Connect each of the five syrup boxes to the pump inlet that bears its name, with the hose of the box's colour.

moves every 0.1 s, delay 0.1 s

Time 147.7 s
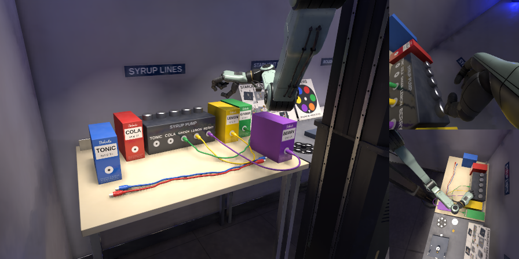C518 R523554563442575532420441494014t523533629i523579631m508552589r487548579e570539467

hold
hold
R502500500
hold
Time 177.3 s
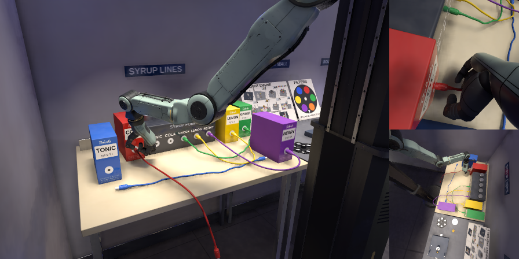C518 R430607501450586512586547521019t522530629i523583630m508552590r487549579e504540437

R522486480499495502500
R527499477498491505500
R532510475497488507500
R535514474497486509500
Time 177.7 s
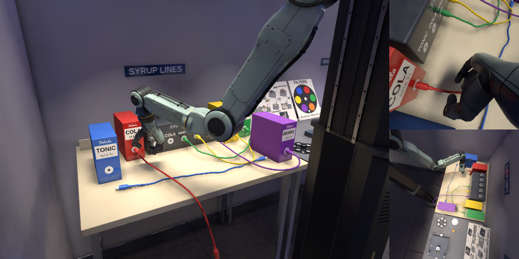C518 R441603491445583505580552528019t523530629i523583630m508552590r487549579e517551429

R536513474497485510500
R537513473498484510500
R537510473499483510500
R539507471500483511500
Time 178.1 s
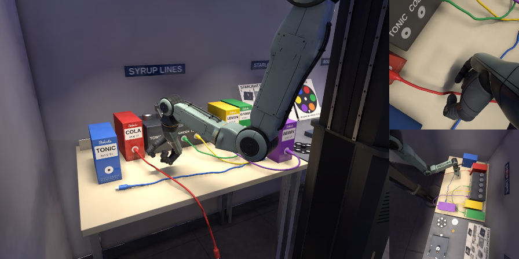C518 R457608478434574487563564544019t523530629i523583630m508552590r487549579e540561416

R541504469501484511500
R542501467502484510500
R543499466502485509500
R545497463502485509500
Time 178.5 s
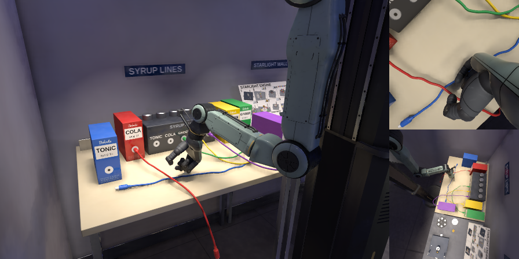C518 R475609463428564471539571559019t523530629i523583630m508552590r487549579e561564398

R545495461502485508500
R545496461503485506500
R544499462503485505500
R538503463503487504500
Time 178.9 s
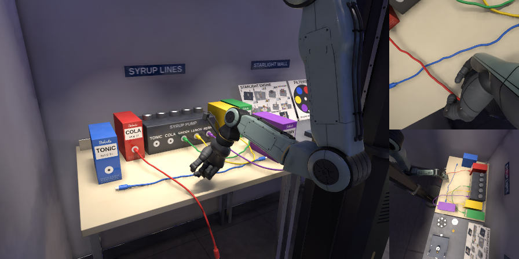C518 R498606443431557456514571569019t523530629i523583630m508552590r487549579e576558369

R533507465503488503500
R528511470503489503500
R523515475503490503500
R521519477503491502500
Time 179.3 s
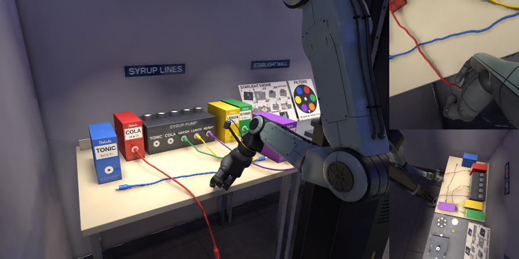C518 R510610431435556449500568574019t523530629i523583630m508552590r487549579e573552355

R519523478504491503500
R515532481506491504500
R512540484506490504500
R509544489506490505500
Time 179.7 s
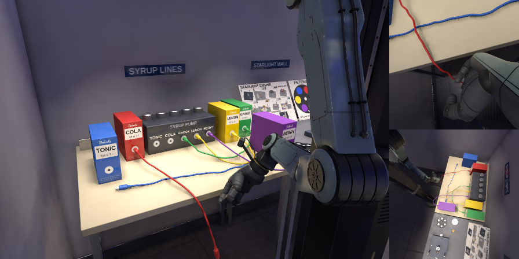C518 R517622421439557444486561578019t523530629i523583630m508552590r487549579e559549346

R506546496506490506500
R505547501506490506500
R505543506506490507500
R505538509505491507500
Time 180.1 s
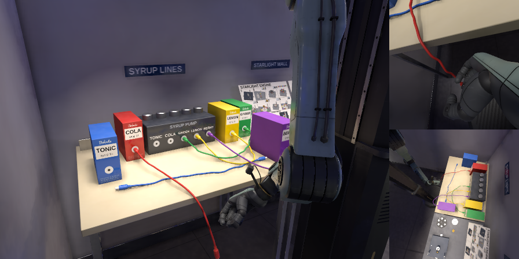C518 R520643420442555440468552579019t523530629i523583630m508552590r487549579e549553356

R505535511505491506500
R504532513505493505500
R503529514505494505500
R502527513504494505500
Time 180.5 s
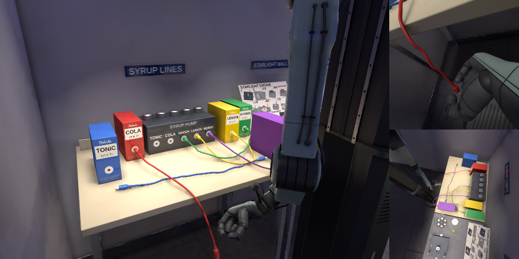C518 R522658425444553437453542577019t523530629i523583630m508552590r487549579e551560375

R502525511503496504500
R501523510503497503500
R500521506502497502500
R498519502
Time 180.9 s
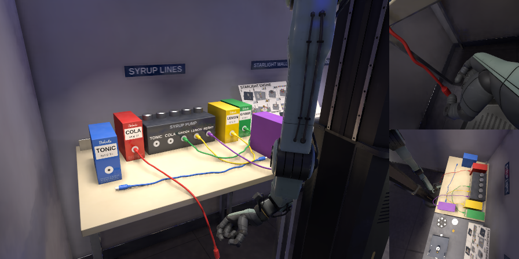C518 R522669430445552435445535576019t523530629i523583630m508552590r487549579e557564393

R498513500
R500506500501500499500
hold
R500500500
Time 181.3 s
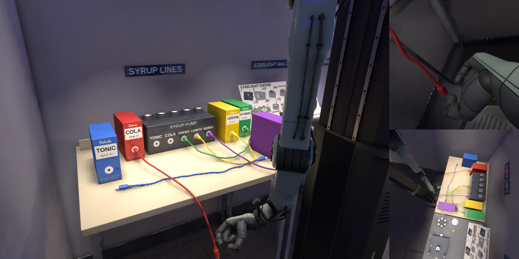C518 R522674430445552435444535575019t523530629i523583630m508552590r487549579e560564402

hold
R496499498t500503500i501496500
R490498494t500504500i501495500
R486497490t500504500i501495500
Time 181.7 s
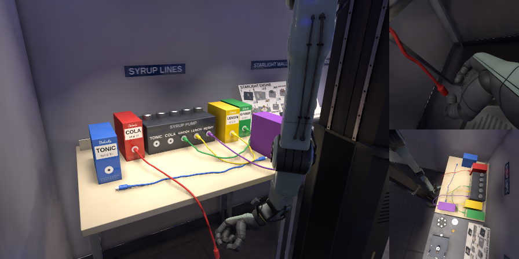C518 R520674429445553435444535575017t523531629i523581630m508552590r487549579e559564401

R483496488t500503500i500497500
R484496489
R486496492t500502500
R491497495t500500499i501497499
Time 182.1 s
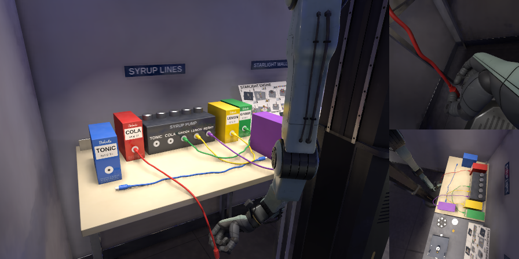C518 R513672424446553435444535575011t523535629i523577630m508552590r487549579e558564393

Rt500505498i501493497m500500497r500500497
R499500499t500501500i499500500m499500500r500499500
Ri499503501r500500501
Rt499497501i499502502m500500502
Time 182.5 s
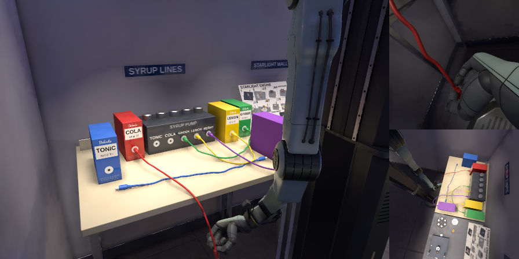C518 R512672423445553435444535575007t523538628i524574629m508552588r487548578e558564391

Rt499502501i500496501
Rt500504500
Ri501495500
Rt500503500i501494500
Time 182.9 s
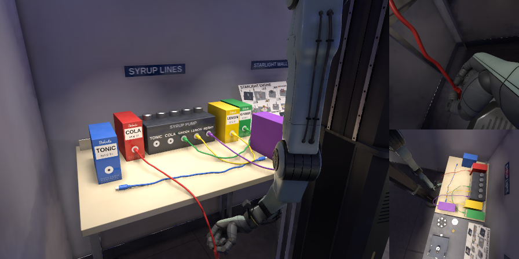C518 R512672424445553435444535575003t522540629i524571631m508552590r487549580e558564391

Rt500502500
Rt500503500i501495500
Rt500499499i500499499
Rt501507496i501492495m500500498r500500498
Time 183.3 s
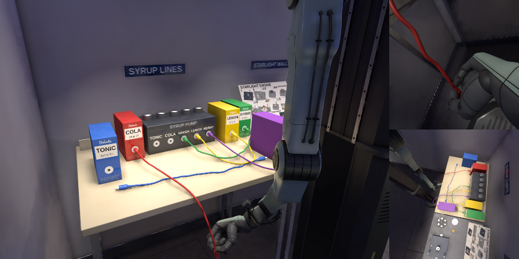C518 R512672424445553435444535575000t522541629i525567632m508552590r487549580e558564391

Rt502516492i503484490m500499496r500500496
Rt503521490i504481488
Rm500500496r500500496
Rm500500496r500500497
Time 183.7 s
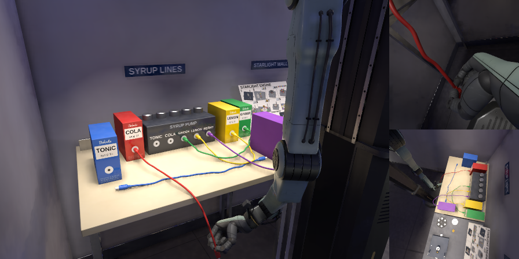C518 R512672424445553435444535575000t523543627i525565630m508552586r487549576e558564391

R501500500m500500496r500500497
Rm500500496r500500497
R500500500m500500496r500501497
hold
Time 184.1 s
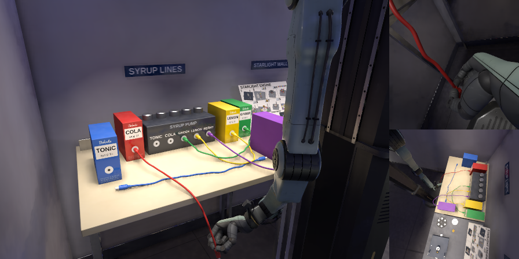C518 R512672424445553435444535575000t523543628i525565630m508552581r487549572e558564391

Rm500501497r500501497
R498495497499502500500
R494488492498505500500
R492480488498506500500m500501498r499502499
